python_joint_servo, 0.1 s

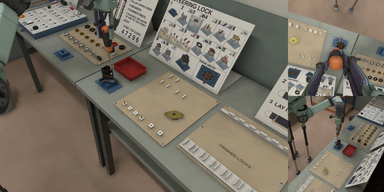R joints -48 111 64 98 63 111 110, 661 -49 255, 0 0 -100, -17 99 0, 31. Torso joints 599. Base. Camera 154 -678 682, 55 49 -68, 66 -75 0
arm.servo_j([-0.835, 1.938, 1.108, 1.716, 1.106, 1.938, 1.912])
arm.gripper.move(0.031)
torso.move(0.599)
base.move(0.000, 0.000, 0.000)

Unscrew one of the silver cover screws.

arm.servo_j([-0.836, 1.933, 1.112, 1.722, 1.110, 1.934, 1.910])
arm.gripper.move(0.022)
